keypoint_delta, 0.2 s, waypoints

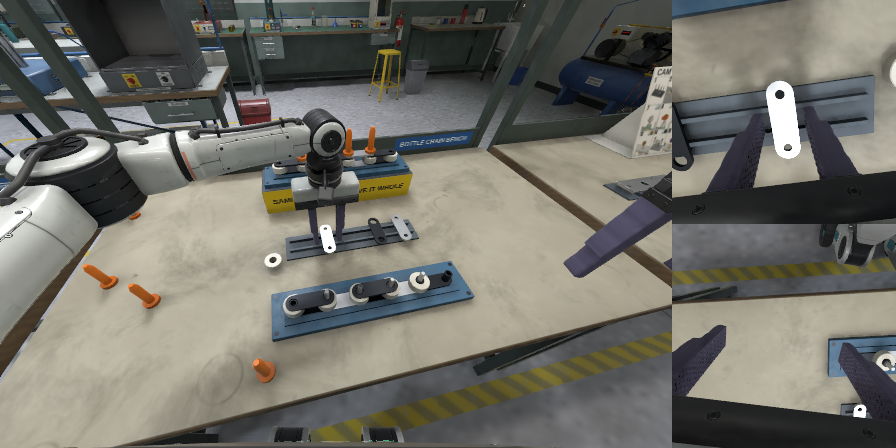R 390 251 164, 0 100 0, -100 0 0, 128. L -21 421 360, 0 100 0, -98 0 -21, 45. Base. Camera 449, 0 72 69, 100 0 0

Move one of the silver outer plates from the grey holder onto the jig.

L500501500527501506473501494 B500500500
